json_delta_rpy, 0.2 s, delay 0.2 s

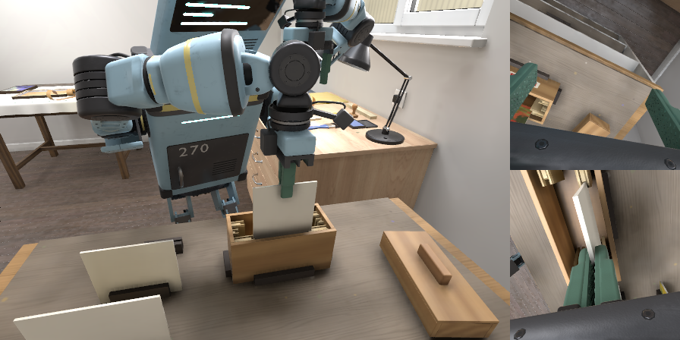R 539 23 212, 0 0 -100, 97 -23 0, 3. L 298 213 348, 0 0 -100, 0 100 0, 110. Base. Camera 888 -198 473, -80 37 -48, 42 91 0

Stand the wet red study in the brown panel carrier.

{"right": {"grip": 0.00}}
